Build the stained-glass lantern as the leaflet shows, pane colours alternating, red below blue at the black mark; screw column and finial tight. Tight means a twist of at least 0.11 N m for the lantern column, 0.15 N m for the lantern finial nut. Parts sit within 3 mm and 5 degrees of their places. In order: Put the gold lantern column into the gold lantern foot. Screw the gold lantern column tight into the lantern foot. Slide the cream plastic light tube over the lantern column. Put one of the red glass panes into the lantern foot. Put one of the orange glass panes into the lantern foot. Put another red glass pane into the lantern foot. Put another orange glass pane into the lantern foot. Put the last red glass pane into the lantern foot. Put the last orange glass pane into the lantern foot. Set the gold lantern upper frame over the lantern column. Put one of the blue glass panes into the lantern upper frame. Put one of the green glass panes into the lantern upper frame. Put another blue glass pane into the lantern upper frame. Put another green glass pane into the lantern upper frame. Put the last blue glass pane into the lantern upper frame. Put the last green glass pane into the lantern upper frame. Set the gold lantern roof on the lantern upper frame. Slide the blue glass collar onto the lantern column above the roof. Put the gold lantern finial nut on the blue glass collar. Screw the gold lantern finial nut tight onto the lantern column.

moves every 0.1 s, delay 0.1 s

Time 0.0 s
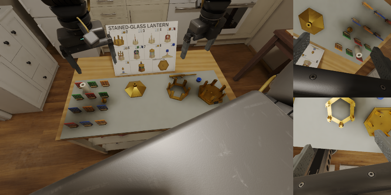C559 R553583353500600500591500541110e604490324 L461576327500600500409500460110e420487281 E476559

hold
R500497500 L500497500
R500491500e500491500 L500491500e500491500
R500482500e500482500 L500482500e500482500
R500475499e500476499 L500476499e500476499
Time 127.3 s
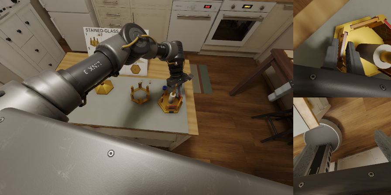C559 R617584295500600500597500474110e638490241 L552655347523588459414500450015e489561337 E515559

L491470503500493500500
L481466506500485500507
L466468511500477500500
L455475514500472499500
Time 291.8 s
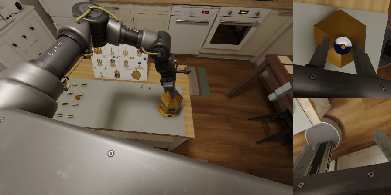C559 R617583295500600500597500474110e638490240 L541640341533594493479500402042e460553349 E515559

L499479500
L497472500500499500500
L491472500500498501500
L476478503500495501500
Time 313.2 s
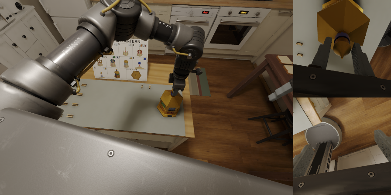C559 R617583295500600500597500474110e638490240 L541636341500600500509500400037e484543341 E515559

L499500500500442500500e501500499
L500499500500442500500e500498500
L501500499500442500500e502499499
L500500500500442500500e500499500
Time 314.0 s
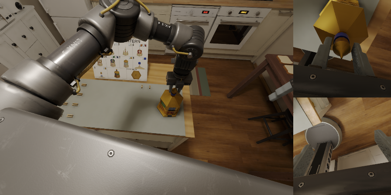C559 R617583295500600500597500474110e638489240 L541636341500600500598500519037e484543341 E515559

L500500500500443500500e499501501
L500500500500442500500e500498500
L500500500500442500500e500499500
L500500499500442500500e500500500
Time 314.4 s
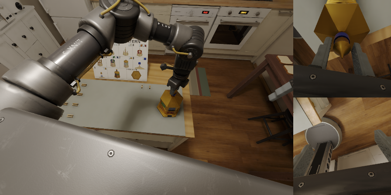C559 R617583295500600500597500474110e638489240 L541636341500600501544499590037e484543340 E515559

L500499499500442500500e499500501
L500500500500442500500e502499499
L500500500499442500500e499502501
L500500500500449500463e500498500
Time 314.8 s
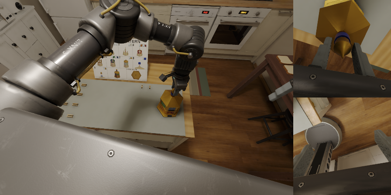C559 R617583295500600500597500474110e638490240 L541636341500600500463500593037e484543340 E515559

L500500500500487500500
L500500500500528500500
L500500500500549500500e503486497
L500500500500553500500
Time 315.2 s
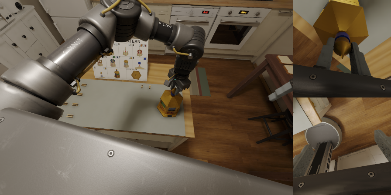C559 R617583295500600500597500474110e638489240 L541636341500600500470500595028e486540340 E515559

L500500500500555500500
L500500500500554500500
L500500500500554500500e506485494
L500500500500554500500e504490496
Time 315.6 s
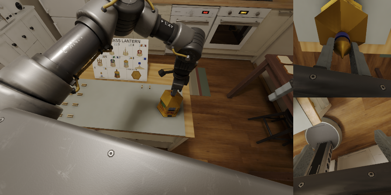C559 R617583295500600500597500474110e638490240 L541636341500600500546500589028e487534338 E515559

L500500500500554500500e502495498
L500500500500554500500e500500500
L500500500500554500500e500500500
L500500500500554500500e500500500
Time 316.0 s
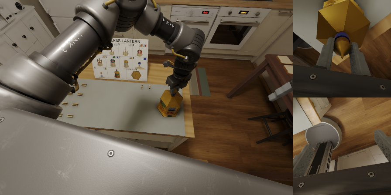C559 R617583295500600500597500474110e638490240 L541636341500600500595500531028e488533337 E515559

L500500500500554500500e501502500
L500500500500554500500
L500500500500554500500e500500500
L500500500501554500500e499502501
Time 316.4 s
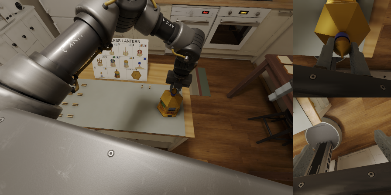C559 R617583295500600500597500474110e638490240 L541636341500600500590500456028e488533337 E515559

L500500500500554500500e499502501
L500500500500554500500e500500500
L500500500501554500500e500500500
L500500500500555500500e501499499
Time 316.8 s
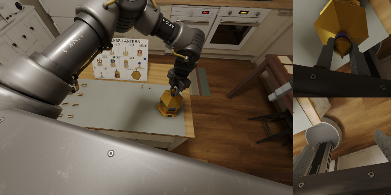C559 R617583295500600500597500474110e638490240 L541636341500600500534500406028e488534337 E515559

L500500500500554500500e500500500
L500500500501554500500e501498499
L500500500500554500500e500500500
L500500500500554500500e500501500
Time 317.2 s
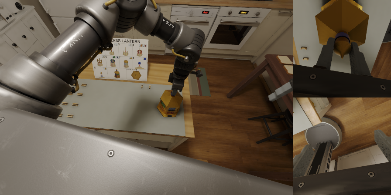C559 R617583295500600500597500474110e638490240 L541636341500600500458500409028e488533337 E515559

L500500500500554500500e500500500
L500500500500555500500e500500500
L500500500500554500500
L500500500500550500500
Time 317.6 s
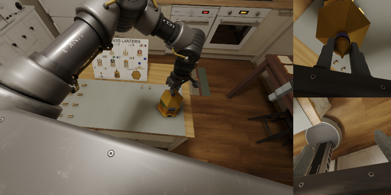C559 R617583295500600500597500474110e638490240 L541636341500600500406500465028e489532337 E515559

L500500500500532500500
L500500500500513500500
hold
hold
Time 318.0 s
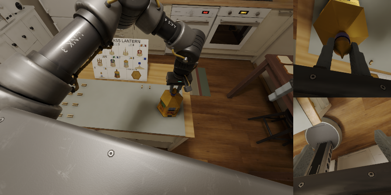C559 R617583295500600500597500474110e638490240 L541636341499600500400499503028e490530336 E515559

hold
L500500500500478500514
L500500500500457500509
L500500500500446499500
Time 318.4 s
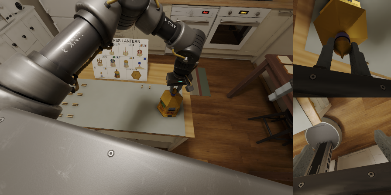C559 R617583295500600500597500474110e638490240 L541636341500600500403499474036e489533337 E515559

L500500500500445500500
L499500499500446500500
L499500500500446500500
L500500500500446500500
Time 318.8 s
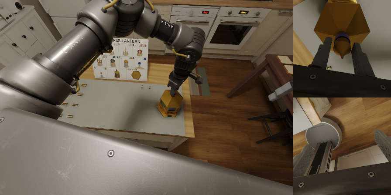C559 R617583295500600500597500474110e638490240 L541636341500600500449500414037e486539339 E515559

L500500500500446500500
L500500500500446500500
L499500500500446500500e498505501
L499500500500446500500
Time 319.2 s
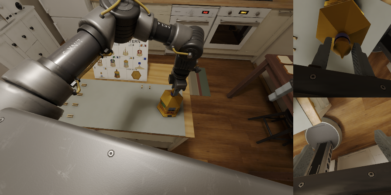C559 R617583295500600500597500474110e638489240 L541636341500600500524499403037e484543341 E515559

L500499499500446500500e503499498
L500499499500445500500e502498499
L500501500500447500500e501497499
L500502500500446500500e501500499
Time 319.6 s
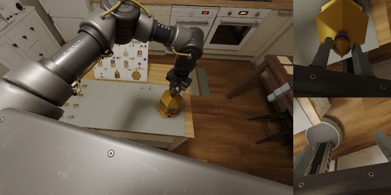C559 R617584295500600500597500474110e638490241 L541637341500600500585500447037e484543341 E515559

L500498501500446500500e500500500
L500499500500446500500e499500501
L499501499500445500500e499502501
L500500499500446500500e500500500
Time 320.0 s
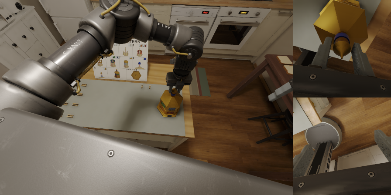C559 R617583295500600500597500474110e638490241 L541636341500600500598500522037e484544341 E515559

L500499500500446500500e500501500
L500500500500446500500e500498500
L500500500500446500500
L500500500500446500500e500498500
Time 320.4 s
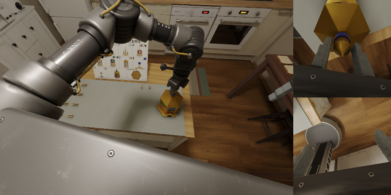C559 R617583295500600500597500474110e638489240 L541636341500600500546499589037e484544341 E515559

L499500500499446500500e500498500
L499499500500446500500e500497500
L500500500500447500500e499502501
L500500500500446500500e500499500
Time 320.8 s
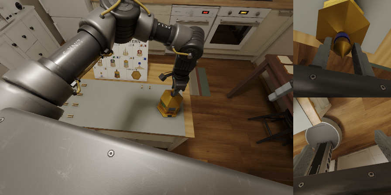C559 R617583295500600500597500474110e638490240 L541636341500600501480499598037e484543341 E515559

L500500500500453500463
L500500500500489500500
L500500500500528500500
L500500500500550500500e504486497
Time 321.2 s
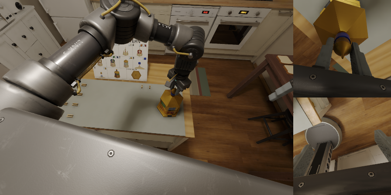C559 R617583295500600500597500474110e638489240 L541636341500600500461500592028e485543340 E515559

L500500500500554500500
L500500500500554500500
L500500500500555500500e505485495
L500500500500555500500
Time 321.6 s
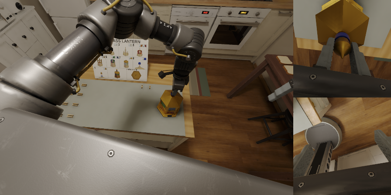C559 R617584295500600500597500474110e638490241 L541636341500600500537500593028e486537339 E515559

L500500500500554500500
L500500500500554500500e503492497
L500500500500553500500e501498499
L500500500501554500500e502500499
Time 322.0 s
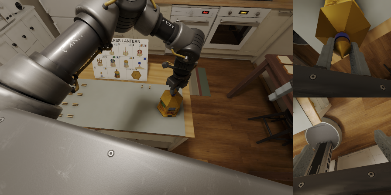C559 R617583295500600500597500474110e638490241 L541636341500600500591500541028e488534337 E515559

L500500500501554500500e500500500
L500500500500555500500e500499500
L500500500500554500500e500500500
L500500500500554500500e500500500
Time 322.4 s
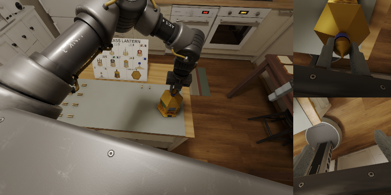C559 R617583295500600500597500474110e638490241 L541636341500600500590500456028e488533337 E515559

L500500500500554500500e500500500
L500500500500554500500e500500500
L500500500500554500500e501499499
L500500500500554500500e499499500
